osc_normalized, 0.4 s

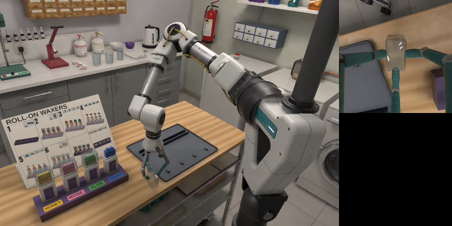R 336 -278 50, 1 0 -100, 98 -18 1, 34, tips 0 -23 198, 21 13 199, -19 11 198. Base. Camera 395 517 811, -13 -86 -49, -99 11 6

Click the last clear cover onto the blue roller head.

[0.000, 0.003, 0.067, 0.000, 0.000, 0.000, 0.78, 0.000, 0.000, 0.000, 0.000, 0.000, 0.000, 0.000, 0.000, 0.000, 0.000, 0.000, 0.000]
